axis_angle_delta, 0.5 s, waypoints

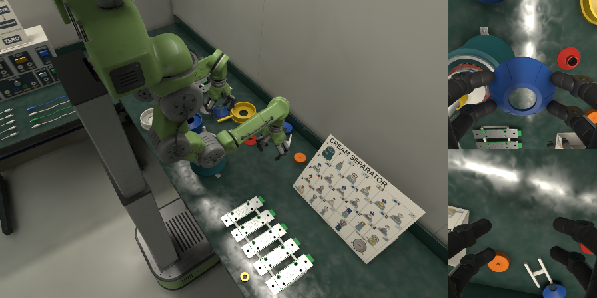R 457 -216 942, 0 0 -100, -26 96 0, 64, tips 19 -40 141, 18 40 141, -18 39 141, -18 -40 141. L 364 45 1037, 0 0 -100, 100 -7 0, 56, tips 19 36 136, 18 -36 137, -18 -36 137, -18 36 137. Base. Camera -136 -773 1919, 34 54 -77, 83 -55 -2

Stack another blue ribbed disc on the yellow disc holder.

right position: 0.0 0.0 0.0; gripper: 6.4; thumb: 0.0 0.0 0.0; index: 0.0 0.0 0.0; middle: 0.0 0.0 0.0; ring: 0.0 0.0 0.0
left position: -11.1 -4.2 0.8; rotation: 0.02 0.08 1.00 6.3; gripper: 4.1; thumb: 0.0 -0.6 -0.2; index: 0.0 0.9 -0.2; middle: 0.0 0.9 -0.2; ring: 0.0 -0.9 -0.2
base: 0.0 0.0 0.0
